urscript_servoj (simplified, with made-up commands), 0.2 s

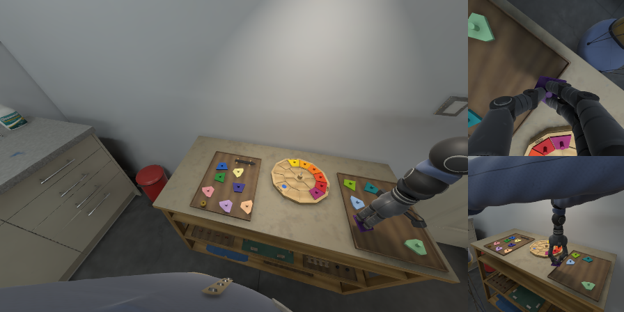R joints 111 63 -123 129 -74 -2 26, 557 -379 92, 0 0 -100, -61 79 -1, 0, tips 0 -12 176, 15 9 177, -15 10 178. Torso joints 708. Base. Camera 132 21 707, 67 25 -70, 35 -94 -1
servoj([1.9436, 1.1000, -2.1488, 2.2574, -1.2841, -0.0325, 0.4491])
rq_move(255)
set_thumb([0.000, -0.012, 0.176])
set_index([0.015, 0.009, 0.177])
set_middle([-0.015, 0.010, 0.178])
set_torso([0.708])
set_base([0.000, 0.000, 0.0000])

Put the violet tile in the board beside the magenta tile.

servoj([1.9475, 1.0489, -2.1521, 2.2526, -1.2654, -0.0204, 0.3428])
set_thumb([0.000, -0.008, 0.175])
set_index([0.015, 0.007, 0.177])
set_middle([-0.015, 0.008, 0.176])
set_torso([0.705])
